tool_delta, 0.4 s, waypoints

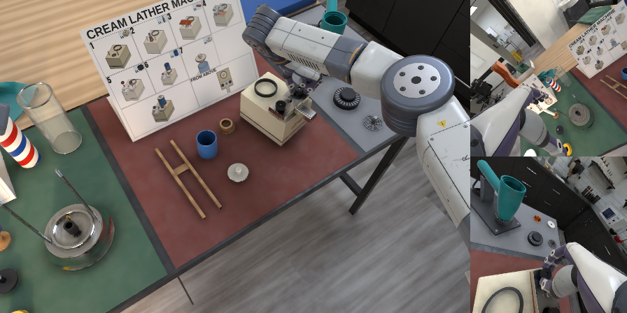R 161 658 629, 0 100 0, 99 0 15, 16, tips 15 31 124, 24 62 125, 7 63 125, -10 43 56, -22 42 51. L -310 385 201, 0 100 0, 54 0 -84, 96, tips 15 12 123, 21 -106 124, 4 -106 125, -13 -107 122, -28 -104 102. Camera 794, 0 84 54, 100 0 0

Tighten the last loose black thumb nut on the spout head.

R501500501500500500486t502510497i498494498m500495498r500500500l501499500 L500500500
